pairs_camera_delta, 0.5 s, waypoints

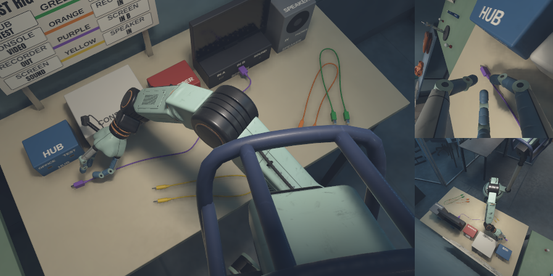R -335 87 1135, -62 69 37, 52 0 86, 26, tips 0 -21 146, 18 10 147, -18 11 147. Base. Camera 1113, -2 -43 -90

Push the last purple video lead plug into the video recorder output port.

position x=-34 y=+42 z=+20 rotation rx=-0.3 ry=-0.5 rz=+0.1 thumb thumb_x=+0 thumb_y=-1 thumb_z=+0 index index_x=+1 index_y=+0 index_z=+0 middle middle_x=+0 middle_y=+0 middle_z=+0 | base forward=+0 left=+0 turn_left=+0.0
